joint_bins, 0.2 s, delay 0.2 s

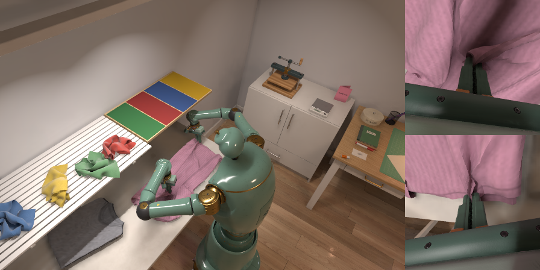R joints 99 44 -97 79 140 -118 -15, 523 -295 815, -36 0 -93, 93 -1 -36, 3. L joints 88 44 -83 118 128 -117 -136, 417 173 828, -19 0 -98, 91 37 -17, 3. Torso joints 216. Base. Camera -226 936 2302, 36 -61 -70, -82 -57 8

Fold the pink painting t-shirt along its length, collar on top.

126 129 127 130 128 128 128 0 125 129 127 129 129 129 127 1 128 128 128 128
